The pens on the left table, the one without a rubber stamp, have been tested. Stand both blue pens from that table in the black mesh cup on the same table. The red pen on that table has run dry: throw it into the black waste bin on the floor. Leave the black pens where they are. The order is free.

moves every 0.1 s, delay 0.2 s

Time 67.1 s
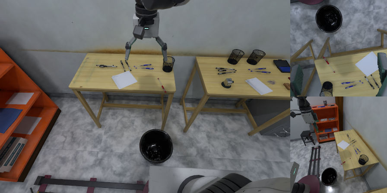C552 R505577353500600500400500506126e554489239

hold
B500503500
B500512500
B500525500
B500537499
B500548499
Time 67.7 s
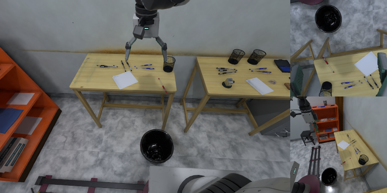C552 R505577353500600500400500506126e554489239

B500556499
B500563499
B500567499
B500569498
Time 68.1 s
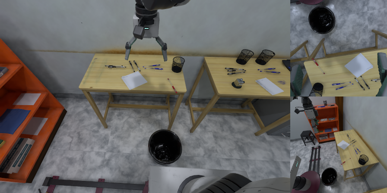C552 R505577353500600500400500506126e554489239

B500568499
B499565499
B499560499
B500552499
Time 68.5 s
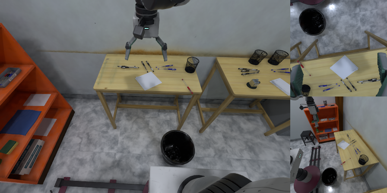C552 R505578353500600500400500506126e554489239

B500542499
B500531499
B500519500
hold
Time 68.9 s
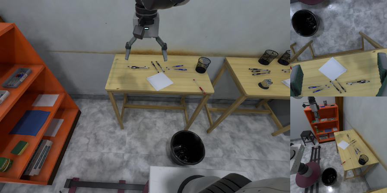C552 R505577353500600500400500506126e554489239

hold
hold
hold
hold
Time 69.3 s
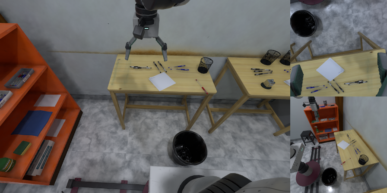C552 R505578353500600500400500506126e554489239

hold
hold
R508504503500499500460
R518508507500498500460
R532514514500497500460
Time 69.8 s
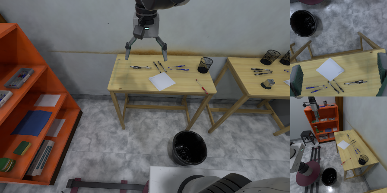C552 R505577353500600500400500506126e554489239

R542519519500496500500
R551523523500495500500
R555526524500494499500
R556526524500494499460
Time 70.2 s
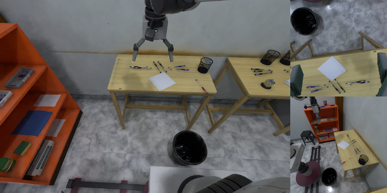C552 R515582358499600500400499502125e553489241

R556526524500494499460
R555527526501495499461
R554529528501495499500
R553532528501495499500
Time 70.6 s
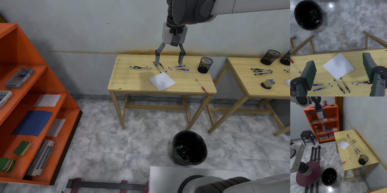C552 R534591366499600499400499495074e553489249

R553534526500494499500
R555534524500494499500
R556533522500494499500
R556533522500495499500
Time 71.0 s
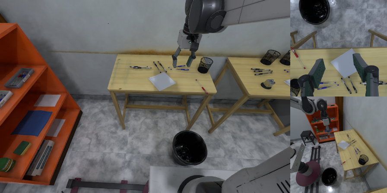C552 R553602375499600500401499488057e554491261

R555533521500495499500
R554534520500495499500
R553535519500495499500
R552536519501495499500
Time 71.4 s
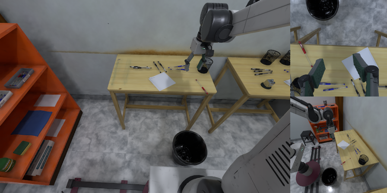C552 R572614383500600500402499482057e559495275

R551537521501495500500
R550538521500495500500
R550539521500495500500
R548541521500495499500
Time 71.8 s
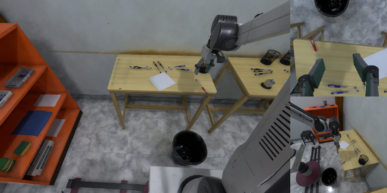C552 R589626389499600500403499476057e566501288

R545541519500495499500
R537534517500496499500
R529525512
R517513507
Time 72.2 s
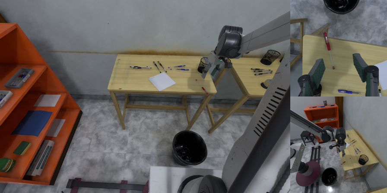C552 R605640396500600500404499470057e575510301

hold
hold
hold
R499509503500500500475
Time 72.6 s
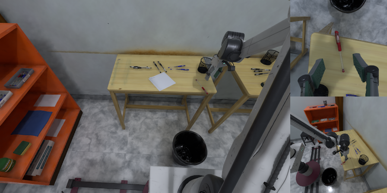C552 R611645399500600500405500469057e577512304

R498519506
R496537509
R495550511500501500500
R494557511
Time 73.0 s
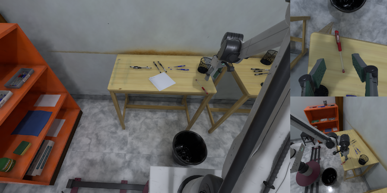C552 R611648400500600500405500469042e578515308

R495557511
R497548507
R498537503
R499522500
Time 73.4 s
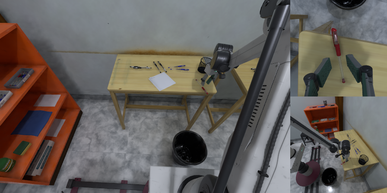C552 R609667403500600500405500470032e580526319

hold
hold
R500501500500500500490
R500501500500500500490
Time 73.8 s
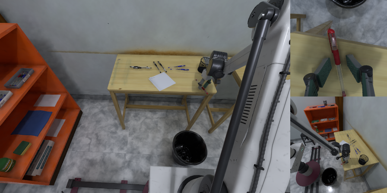C552 R609674404500600500405500470032e581530321

R500501500500500500490
R500501500500500500478
hold
hold
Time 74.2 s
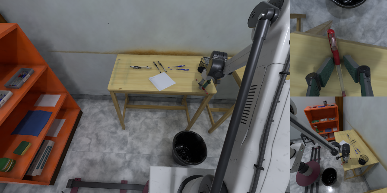C552 R609674404500600500405500470019e581530321

hold
hold
hold
hold
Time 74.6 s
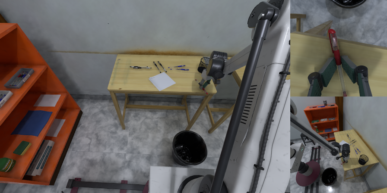C552 R609674404500600500405500470010e581530321

R500492499
R500481498
R500468492
R500462487
R500463484
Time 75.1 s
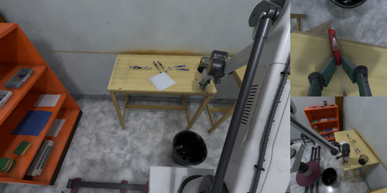C552 R609671403500600500405500470010e580526318

R499469484
R499481489
hold
hold
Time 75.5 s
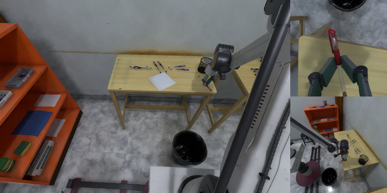C552 R608659398500600500405500470010e578518310

hold
R500500490
R500501479499500501500
R499504463499500503500
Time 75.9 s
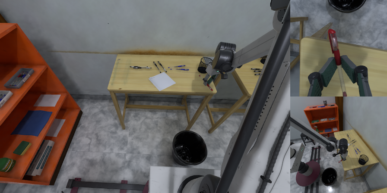C552 R608658397500600500405500470010e578517310

R498506451498500504500
R498509443496499505500
R498510438495499506500
R499514435492499506500
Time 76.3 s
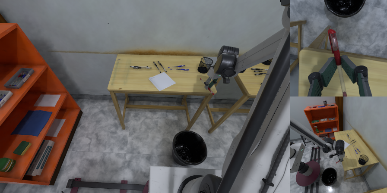C552 R608659385497600499405497470010e579513304

R498517434490499506500
R498522435488500506500
R497525439487500505500
R498527443486500504500
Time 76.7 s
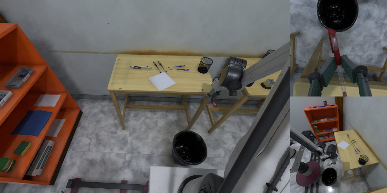C552 R607664363490599491406488469010e583512301

R499527448486500503500
R500524457488500502500
R499519467491500502500
R499511480
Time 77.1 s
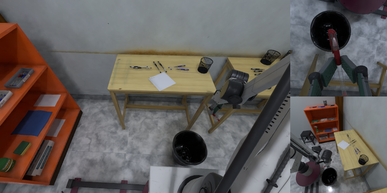C552 R606673344486596477406479472010e588517305

hold
hold
hold
hold
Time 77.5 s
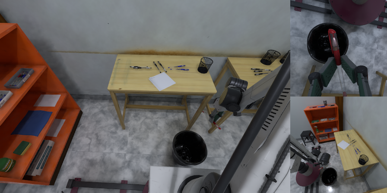C552 R606677337484595471406477473010e590519307

R500502500
R500506500e500506500
R500513500e499513500
R500521500e499521500
R500528500e501527502
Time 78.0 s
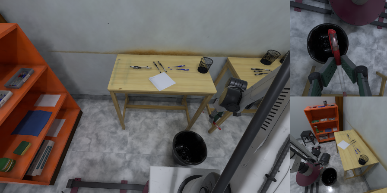C552 R606677337485595471406477473010e590520307

R500531500e502530504
R500531500e501530503
R500529500e500528501
R500524500e500524500
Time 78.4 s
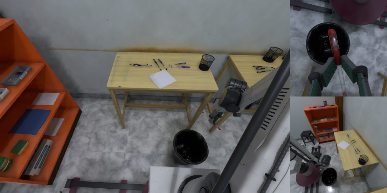C552 R606678337485595471406477473010e591522308

R500523500e499523500
R500523500e499523498
R500523500e499523499
R500523500e499523500
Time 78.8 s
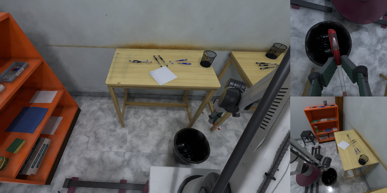C552 R606679337485595471406477473010e591522308

R500523500e499523499
R500522500e499522499
R500521500e499521499
R500521500e499521499
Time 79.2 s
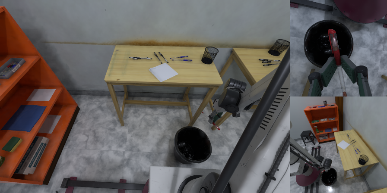C552 R606679337485595471406477473010e591522308

R500521500e499521498
R500520500e499521498
R500516500e496518494
Re497511494
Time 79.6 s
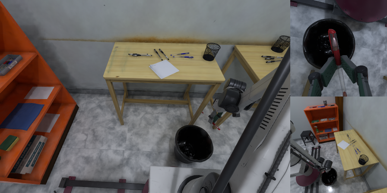C552 R606679337485595471406477473010e591522308

hold
hold
R500501500
hold
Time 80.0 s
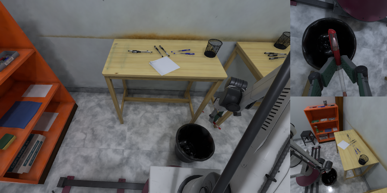C552 R606676337485595471406477473010e590519307

hold
hold
R500500500500500500524
hold
hold
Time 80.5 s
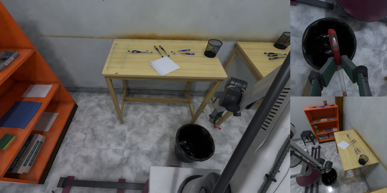C552 R606677337485595471406477473010e590519307

hold
hold
hold
hold
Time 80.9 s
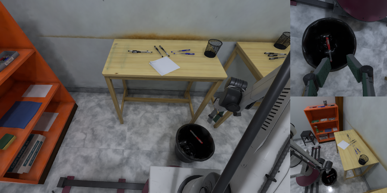C552 R606677337485595471406477473034e590519307

hold
hold
hold
R500499501500500500523
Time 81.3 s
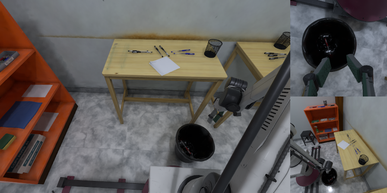C552 R606677337485595471406477473034e590519307

R499492505501498499500
R497482510502496499500
R495468517503493499500
R493457524504490499500
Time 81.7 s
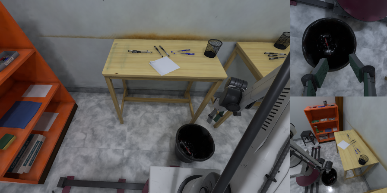C552 R606675338485595471407477472055e588517305

R492449530505487499500
R491445533505485499500
R491445536505484499500
R491447538505484500500
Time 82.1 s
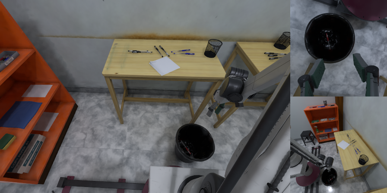C552 R604661346490596474410480460057e579508296

R491450542506483500500
R492452544506483500500
R492453548506482500500
R493454550505482500500
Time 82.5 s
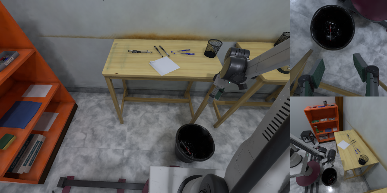C552 R601643359494597478420483443057e572502288

R491457554505481500500
R490459557505482500500
R490463560505482501500
R491466562505482501500
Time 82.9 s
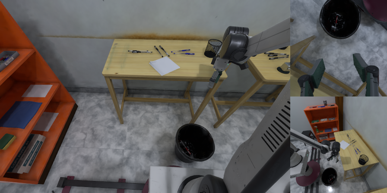C552 R598627376499598483434486426057e568501288

R491471561505482501500
R491475561505483501500
R491480561505483501500
R491483563505483501500
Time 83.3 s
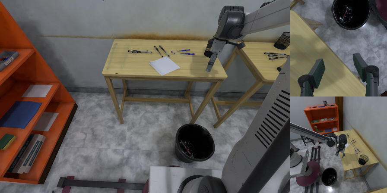C552 R595616397501599488451490414057e567504294

R492486564505483501500
R493488565505484501500
R494489567505485501500
R494490569505485501500
